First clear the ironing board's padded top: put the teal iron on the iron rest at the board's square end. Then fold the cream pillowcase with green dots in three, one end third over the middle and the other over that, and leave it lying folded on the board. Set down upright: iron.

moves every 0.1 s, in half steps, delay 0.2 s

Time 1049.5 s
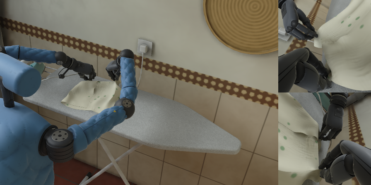C534 R493740641522594527417504556000t515542622i524555626m506549623r487548621e506718546 L456753656522588542402520507001t516465625i524448625m506448625r487452621e348702619

L488498511500494503500t503475492i499514495m500505497
L484498515500492503500t504474491i499515494e504496498
L483498520500490503500
L480496523500490503500
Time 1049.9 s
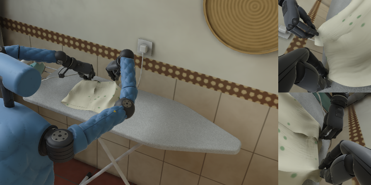C534 R493740641522594527417504556000t515542622i524555626m506549623r487548621e506718546 L455753658520589542402519505000t515463624i524449625m506452623r487453621e348702619

L478496526500488503500
L475496529502488504500
L477496527502488504500
L486496517500492503500
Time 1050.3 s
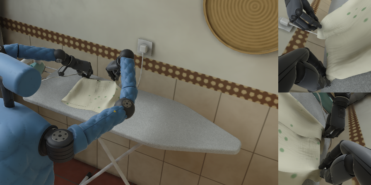C534 R493740641522594527417504556000t515542622i524555626m506549623r487548621e506718546 L451753663515589543402518497000t515462624i524448626m506453623r487453621e347700618

hold
hold
hold
hold
